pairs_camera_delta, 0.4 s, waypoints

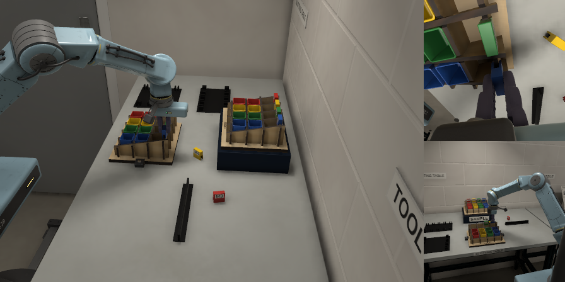R -152 -39 1192, -3 83 56, 100 5 -3, 11. Base. Camera 731, 2 -83 -55

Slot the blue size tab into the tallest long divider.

position x=-1 y=+13 z=+9 rotation rx=+0.0 ry=+0.0 rz=+0.0 grip=-11 | base forward=+0 left=+0 turn_left=+0.0
